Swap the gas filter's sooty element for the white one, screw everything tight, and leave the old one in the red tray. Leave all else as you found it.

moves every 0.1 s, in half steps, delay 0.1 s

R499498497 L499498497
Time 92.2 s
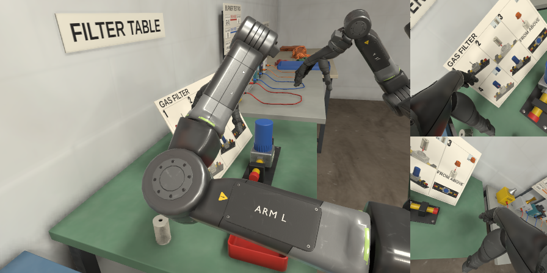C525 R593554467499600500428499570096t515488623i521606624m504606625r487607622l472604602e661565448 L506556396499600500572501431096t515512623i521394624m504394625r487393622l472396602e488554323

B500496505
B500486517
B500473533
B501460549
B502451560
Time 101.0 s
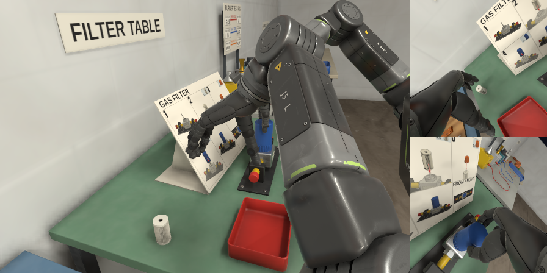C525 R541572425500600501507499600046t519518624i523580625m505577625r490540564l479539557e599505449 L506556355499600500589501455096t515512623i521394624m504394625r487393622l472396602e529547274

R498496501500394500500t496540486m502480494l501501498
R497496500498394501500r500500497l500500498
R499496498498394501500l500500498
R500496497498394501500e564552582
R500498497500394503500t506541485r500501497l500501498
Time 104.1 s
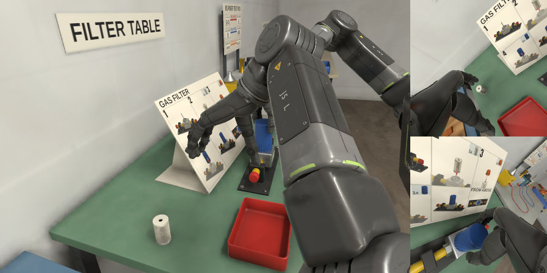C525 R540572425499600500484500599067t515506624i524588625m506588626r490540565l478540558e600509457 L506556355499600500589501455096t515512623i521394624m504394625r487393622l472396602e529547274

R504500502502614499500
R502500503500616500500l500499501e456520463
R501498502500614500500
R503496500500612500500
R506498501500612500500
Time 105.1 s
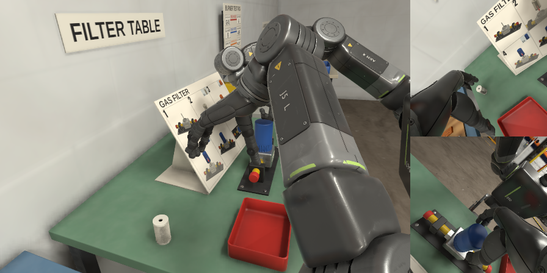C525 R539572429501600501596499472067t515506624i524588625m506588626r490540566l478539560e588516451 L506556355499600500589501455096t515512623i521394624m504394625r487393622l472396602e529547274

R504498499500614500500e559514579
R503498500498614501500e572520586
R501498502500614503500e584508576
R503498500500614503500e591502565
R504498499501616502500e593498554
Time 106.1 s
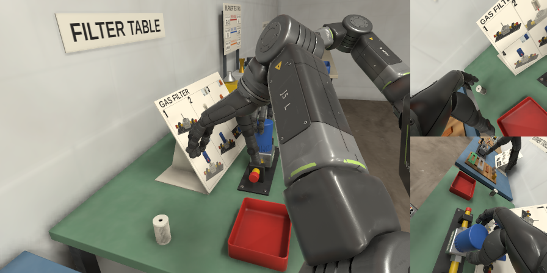C525 R543572429502600499441500419067t515506624i524588625m506588626r490540566l478539560e624514476 L506556355499600500589501455096t515512623i521394624m504394625r487393622l472396602e529548274

R502500499501500502500
R502498499501500502500
hold
hold
R501498502t500504500i500496500m500495500
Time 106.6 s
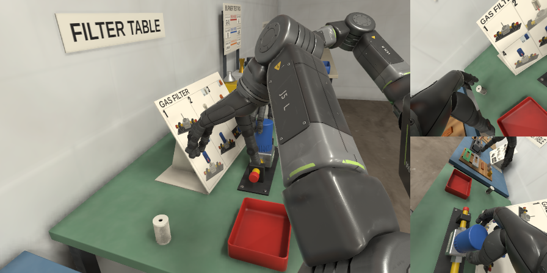C525 R543572428501600499438499422067t515506624i524588625m506588626r490540566l478539560e625514476 L506556355499600500589501455096t515512623i521394624m504394625r487393622l472396602e529547274

R501498504500498500500t500505500i500495500e497514510
Ri500495500m500495500e497518512
R502498503500498500500t500504500i500495500m500495500
R503498500t500504500i500495500m500495500
R503498498500496500500t500504500i500495500m500495500
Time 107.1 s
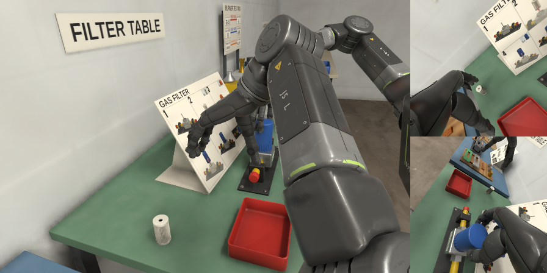C525 R543572429501600499439499421056t515511624i524582625m506582626r490540566l478539560e625516478 L506556355499600500589501455096t515512623i521394624m504394625r487393622l472396602e529547274

R503498498500492500500t500504500i499500500m500499500
R503498498500488500500t500501500i500499500m500499500
R504498499500478500500t501516498i499492499m500492498r500500499l501500499
R504498499500462500500t502532492i499483497m500484495r500500497l501500497
R502498499500432500500t504542487i498478496m500478493
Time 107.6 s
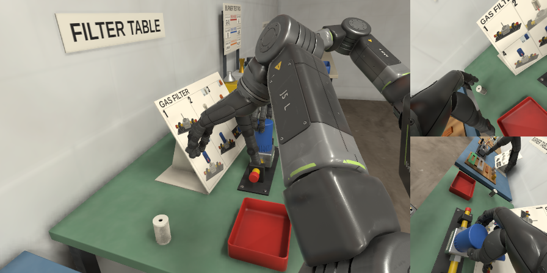C525 R543572429501600499447499415050t515514624i524579625m506579626r490540566l478539559e623518478 L506556355499600500589501455096t515512623i521394624m504394625r487393622l472396602e529547274

R502498499500402500500i498479495r500500497l501500497
R502498499500388500500t504541486i498477495m499477493r500500497l501501497
R502498499500384500500
R502498499500384500500r500500497l500500498e406516444
R503498500500384500500t503542486r500501497l500500498
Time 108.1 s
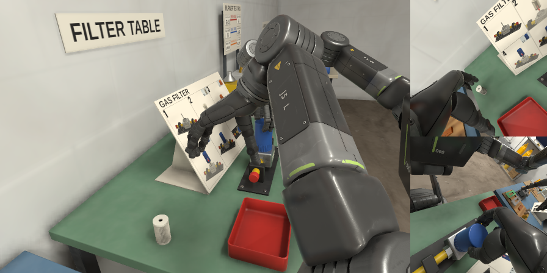C525 R541572430501600500524499403047t516516624i524578625m505578625r490540561l479540555e604527475 L506556355499600500589501455096t515512623i521394624m504394625r487393622l472396602e529547274

R504498499500384500500e422504433
R504498499502386499500e438486427
R503498498503394500500r500501498l500501499e462444412
R504498499503400500500e479420402
R503498500503400500500e493424407
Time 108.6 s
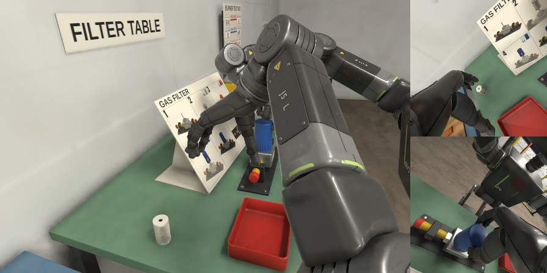C525 R539572429501600500594499467046t516516625i524578625m505577625r490541558l479540553e588524457 L506556355499600500589501455096t515512623i521394624m504394625r487393622l472396602e529547274

R503498500502394499500t501542485m501479493r500501499l500501499e500448431
R503498500502386499500
R503498500500384500500
R503498500501384502500e525476504
R503498500501384502500
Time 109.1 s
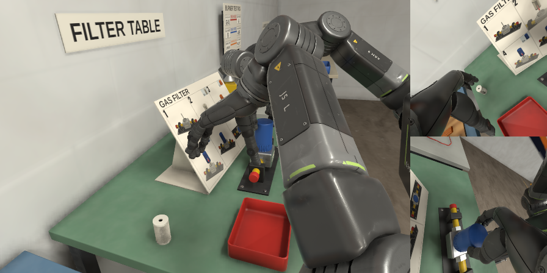C525 R539572427501600500582499557046t517516624i525578625m506577625r490542556l478541551e588511444 L506556355499600500589501455096t515512623i521394624m504394625r487393622l472396602e529547274

R503498500501384502500
R501498502500382503500e550484546
R502498503500382503500
R504498502500384503500
R501498502501382502500e566514578
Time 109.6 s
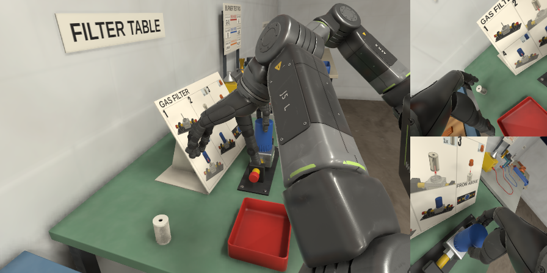C525 R540572425500600500496500600047t515516624i525577625m506577625r490542556l478541551e599507453 L506556355499600500589501455096t515512623i521394624m504394625r487393622l472396602e529548274

R501498502498382501500
R503498500498384501500
R504498502498384501500e574560590
R504498502500386500500
R503498500500392500500
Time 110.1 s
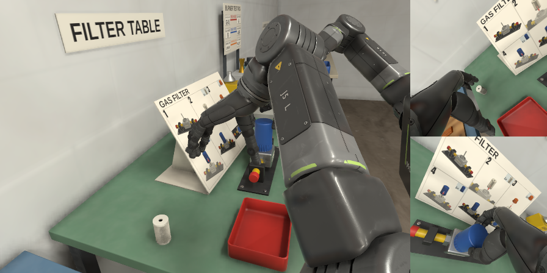C525 R542572426499600499412500548047t514516624i525577625m506577625r490542556l478541551e616516474 L506556355499600500589501455096t515512623i521394624m504394625r487393622l472396602e529547274

R503498500500394500500
R503498500498396501500
R501498502498406501500e496582532
R501498502498438501500
R501498502499474498500
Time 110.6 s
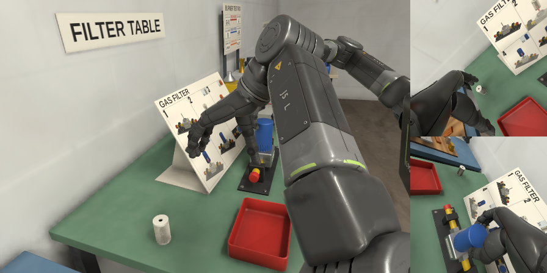C525 R543571428499600499408499461046t514516624i525577625m506577625r490542556l478541551e624534487 L506556355499600500589501455096t515512623i521394624m504394625r487393622l472396602e529547274

hold
hold
hold
R502500499t501522495i498488498m500489497
R502500499500502500500t500499500i500499500m500499500
R502500499500506500500i500501500m500501500
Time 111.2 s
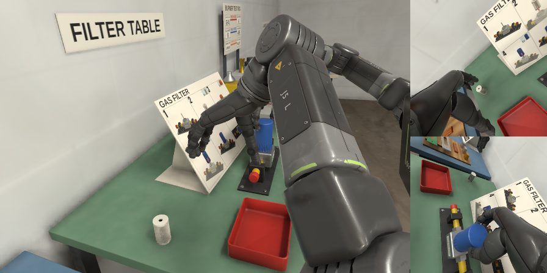C525 R543571428500600499413499450047t515515624i525577625m506577625r490542556l478541551e623537488 L506556355499600500589501455096t515512623i521394624m504394625r487393622l472396602e529547274

R503500500502514499500t500499500i500502500m500502500
R503500500502532499500t500499500i500502500m500502500
R503500498500554500500t500499500i500503500m500503500
R503498498500578500500t501492500i499509500m500507500r500499502l500499501
R503498498500594500500t501492500i499510500m500509500r500498506l501498505
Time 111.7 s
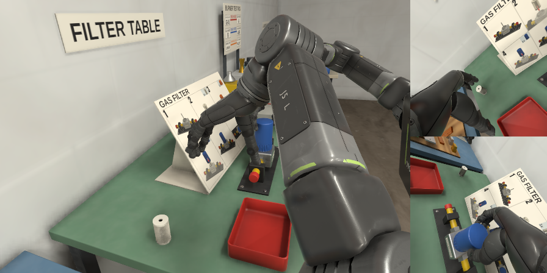C525 R543572428500600499404499470053t514512624i525580625m506580626r490542556l478541551e623535487 L506556355499600500589501455096t515512623i521394624m504394625r487393622l472396602e529547274

R502496499500606500500t500494500i499506500m500506500l500499504
R500498497500612500500t500499500i499500500m500502500l500499503e441434441
R499498498500616500500i500498500r500500502l500500502
R500496500502616499500r500500502
R503496500502614499500r500500502e428452416
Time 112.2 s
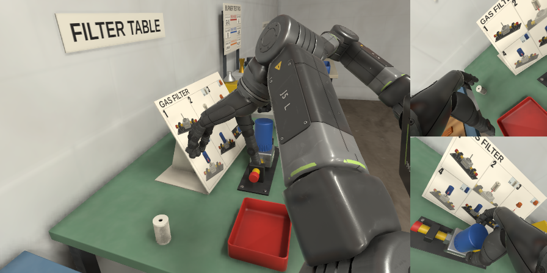C525 R542572426499600499418500557068t515505624i524588626m506588626r490540562l478540556e612521475 L506556355499600500589501455096t515512623i521394624m504394625r487393622l472396602e529547274

R504498499502614499500r500500502l500500502e444434397
R504498499502616499500r500500502e455434392
R504496499502618499500e453456401
R502498499502614499500l501500501e453486423
R501498502500612500500
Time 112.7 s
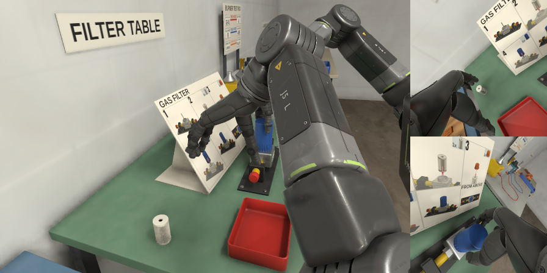C525 R540572426499600501515499599067t515506624i524587626m506588626r490540566l478540558e596507448 L506556355499600500589501455096t515512623i521394624m504394625r487393622l472396602e529547274

R501498502500614500500
R503498500500614500500e465522476
R503498500500614500500
R504498502500612500500
R502498503498614501500
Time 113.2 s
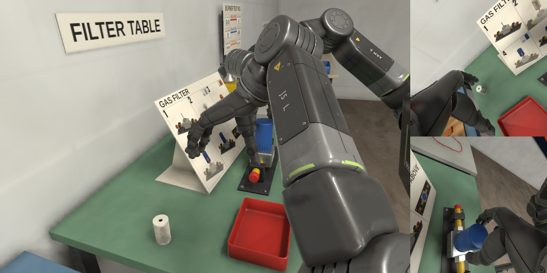C525 R538571427500600502591499541067t515506624i524587626m506588626r490540566l479540559e588512443 L506556355499600500589501455096t515512623i521394624m504394625r487393622l472396602e529547274

R502498503498614501500e500534549
R504498502500614500500
R504500502500614500500
R503498500498612501500e545508566
R503498500498612501500e560514580
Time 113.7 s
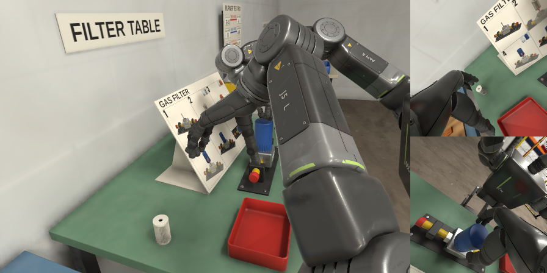C525 R539572430501600501583500445067t515506624i524587626m506588626r490540566l479540559e593516456 L506556355499600500589501455096t515512623i521394624m504394625r487393622l472396602e529547274

R504498502498614501500e572516584
R504498502500614503500e583512578
R504498499500614503500
R503496498500614503500e593494551
R503496498501612502500e589496542
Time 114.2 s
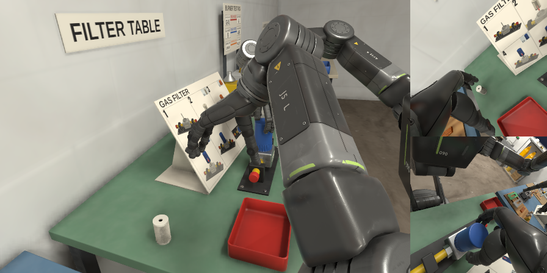C525 R542572430502600500498500400067t515506624i524587626m506588626r490540566l479540559e613517474 L506556355499600500589501455096t515512623i521394624m504394625r487393622l472396602e529547274

R502496499500610503500
R502494499501578504500
R503496498501534504500
hold
hold
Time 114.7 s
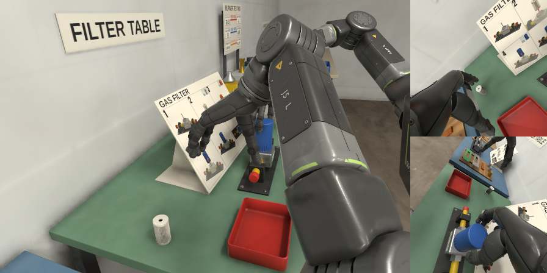C525 R543571429501600499438500422067t515506624i524587626m506588626r490540566l479540559e625512475 L506556355499600500589501455096t515512623i521394624m504394625r487393622l472396602e529547274

hold
Rt500505500i500496500m500495500
R503496498500498500500t500506500i500495500e499512508
R502496499m500495500e495516511
R501500502500498500500t500505500i500495500m500495500e494516509
